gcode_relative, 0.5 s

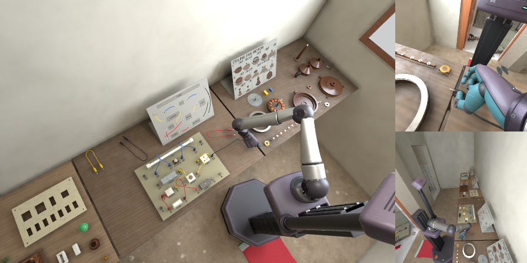R 437 36 27, 13 -44 -89, -96 -28 0, 10, tips 17 29 106, 17 65 108, 6 43 74, -10 40 66, -21 39 59. Base. Camera 106 670 1323, 35 -21 -91, -31 -95 9

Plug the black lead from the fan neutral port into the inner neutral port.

G91 G1 X-0.6 Y1.5 Z-20.8
